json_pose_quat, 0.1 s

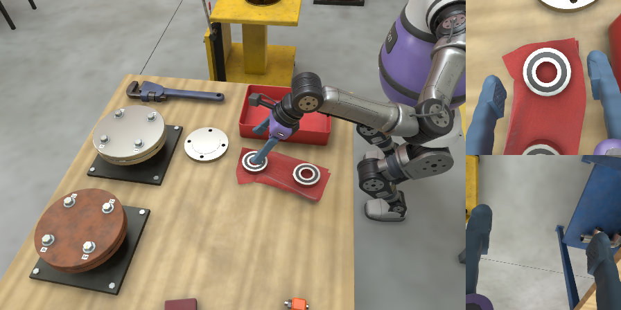R 445 6 201, 0 0 -100, 0 100 0, 100. L 558 646 88, 52 6 -85, 12 -99 0, 87. Camera 455 1271 809, 17 -62 -77, -98 -20 -6
{"right": {"position": [0.445, 0.006, 0.201], "rotation": [0.000, 0.000, -1.000, 0.000], "gripper": 0.100}, "left": {"position": [0.558, 0.646, 0.088], "rotation": [0.014, -0.961, -0.057, -0.271], "gripper": 0.087}}

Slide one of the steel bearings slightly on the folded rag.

{"left": {"position": [0.561, 0.647, 0.069]}}
